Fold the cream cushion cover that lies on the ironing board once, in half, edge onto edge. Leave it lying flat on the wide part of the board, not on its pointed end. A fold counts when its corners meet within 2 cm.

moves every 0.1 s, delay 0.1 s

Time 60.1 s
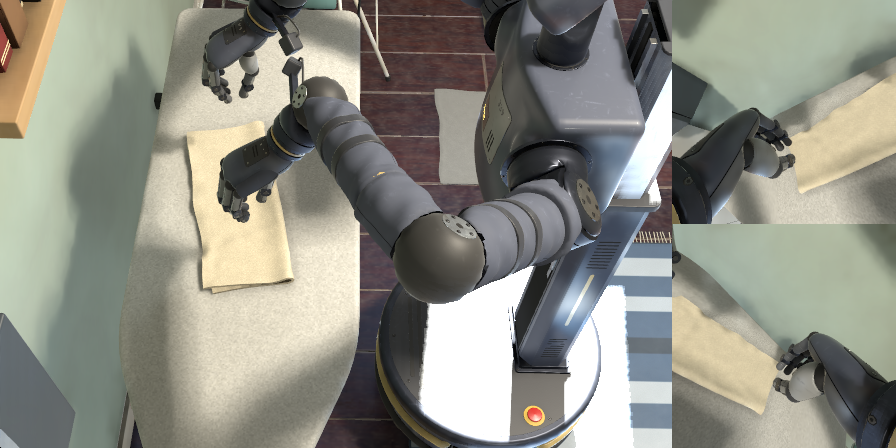C556 R460744480500600500402500478011t515534624i521560625m504560625r487561622l473563609e509713562 L471743426500600500598500522012t515467625i521440625m504440625r487439622l472437609e529680360

R505497504t500491500i500509500m500509500r500509500l500508500 L505498499t500509500i500491500m500491500r500491500l500491500
R509493507t500483500i500516500m500512500r500515500l500512501 L510494497t500516500i500483500m500488500r500485500l500488501
R512492508i500515500m500513500l500512500 L513491496t500515500m500487500l500488500
R513492508m500510500r500509500l500510499 L513491496m500490500r500491499l500491500
R512492509e508491509 L512492497i500498500
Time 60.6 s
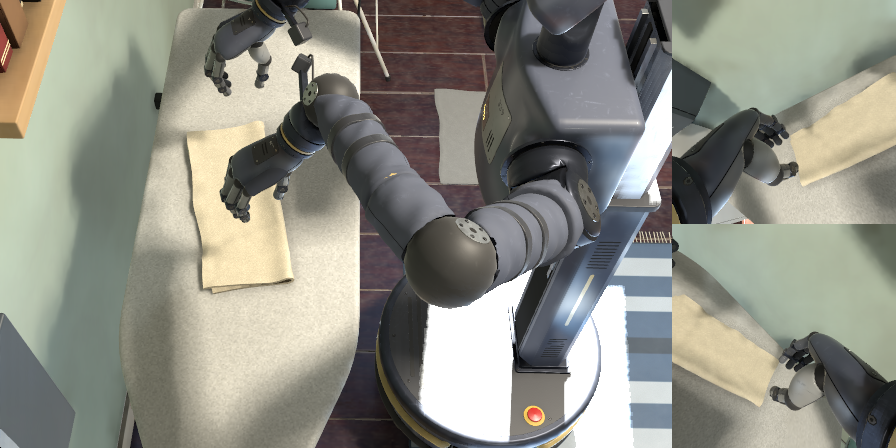C556 R465740483500600500402500478042t515518624i521576625m504574625r487576622l473576610e511712565 L476739425500600500598500522043t515482625i521423625m504426625r487424622l472424609e533678358

R511492509e508490508 L511493497
R511493508l500501500 L511493497
R510493507 L510493497
R506496504 L506497498
hold
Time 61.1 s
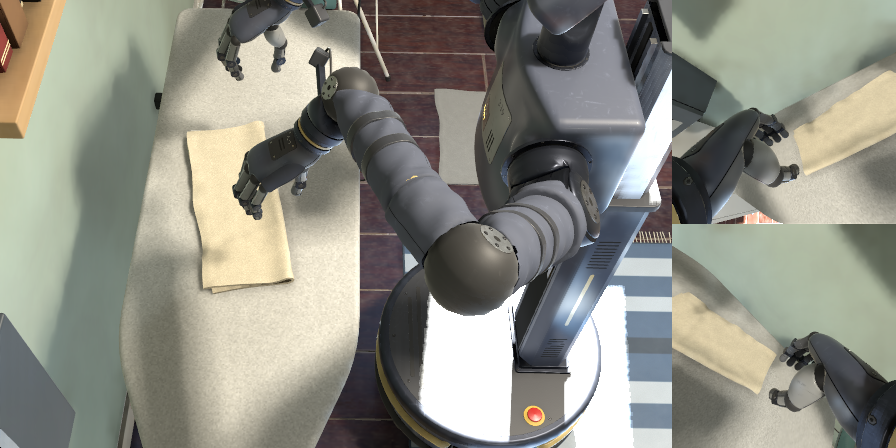C556 R470736487500600500402500478045t515516624i521577625m504577625r487577622l472580609e515709569 L481736424500600500598500522045t515483625i521423625m504423625r487422621l472421609e537677355

hold
hold
hold
R501501500
hold
